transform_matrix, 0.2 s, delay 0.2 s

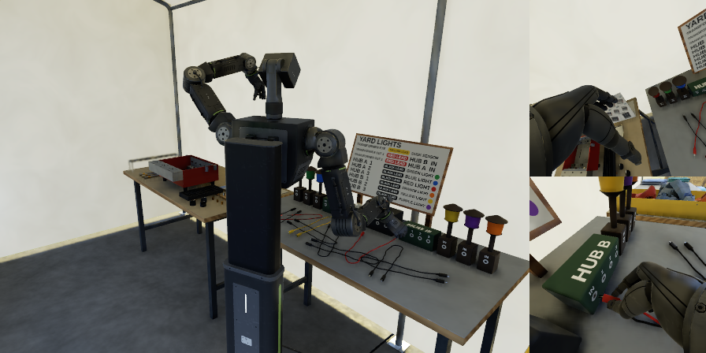R 454 -441 870, 62 -7 -78, -36 -91 -21, 1, tips 13 29 104, 14 46 105, 5 38 53, -9 36 47, -18 35 43. L 480 306 1446, 0 0 -100, -100 0 0, 81, tips 13 10 103, 18 -89 104, 3 -90 105, -11 -90 102, -24 -88 86. Base. Camera -1125 -606 1570, 84 46 -28, 48 -88 0
right matrix: 0.696 -0.361 0.620 0.454 -0.412 -0.909 -0.067 -0.441 0.588 -0.209 -0.781 0.870; gripper: 0.001; thumb: 0.013 0.029 0.104; index: 0.014 0.046 0.105; middle: 0.005 0.038 0.053; ring: -0.009 0.036 0.047; little: -0.018 0.035 0.043
left matrix: 0.000 -1.000 -0.001 0.480 -1.000 0.000 -0.001 0.306 0.001 0.001 -1.000 1.446; gripper: 0.081; thumb: 0.013 0.010 0.103; index: 0.018 -0.089 0.104; middle: 0.003 -0.090 0.105; ring: -0.011 -0.090 0.102; little: -0.024 -0.088 0.086
base: 0.000 0.000 0.000

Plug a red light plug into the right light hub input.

right matrix: 0.696 -0.361 0.620 0.454 -0.412 -0.909 -0.067 -0.441 0.588 -0.209 -0.782 0.870; gripper: 0.000; thumb: 0.019 0.063 0.085; index: 0.021 0.014 0.084
left matrix: 0.000 -1.000 0.000 0.480 -1.000 0.000 -0.001 0.306 0.001 0.000 -1.000 1.446
